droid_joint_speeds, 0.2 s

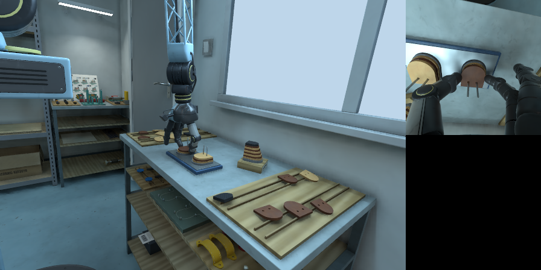R joints -5 42 1 132 -30 -2 -61, 558 55 49, 14 4 -99, -12 99 2, 50, tips 0 -38 176, 30 95 176, 0 35 177, -30 95 176. Torso joints 554. Base. Camera 134 -631 307, 57 78 -25, 81 -58 7

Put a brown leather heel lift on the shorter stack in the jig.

[0.00, -0.01, 0.00, 0.00, 0.00, 0.01, 0.00, 0.65, 0.000, -0.039, 0.008, 0.000, 0.000, 0.000, 0.000, 0.061, 0.012, 0.000, 0.000, 0.000, 0.000, 0.000, 0.000, 0.00]
